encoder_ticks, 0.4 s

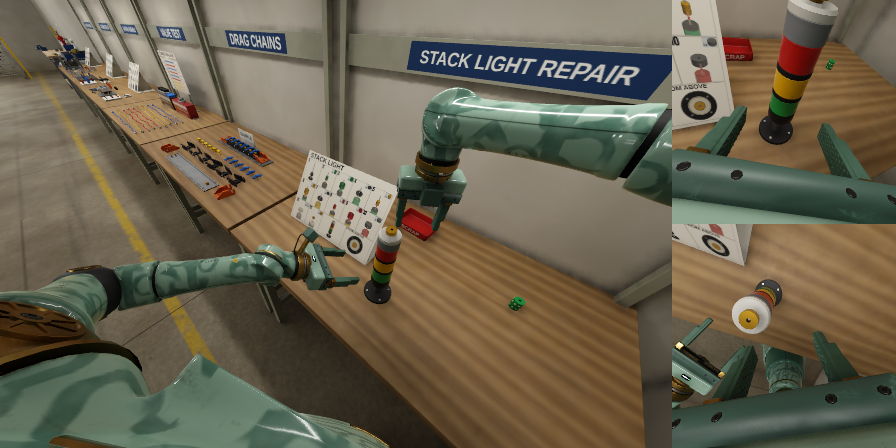R joints 107 1 -107 66 141 -98 78, 496 11 343, 0 0 -100, 23 -97 1, 66. L joints 21 56 -52 116 45 -21 15, 439 146 184, 62 -66 -43, -73 -69 0, 84. Torso joints 506. Base. Camera 98 28 670, 67 29 -68, 40 -92 0
3267,2064,828,2804,3650,930,2933,66,2290,2685,1458,3366,2563,1809,2222,84,506,0,0,2048

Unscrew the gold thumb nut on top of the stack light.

3268,2068,828,2810,3648,932,2933,66,2288,2683,1461,3369,2560,1804,2226,84,506,6,13,2082
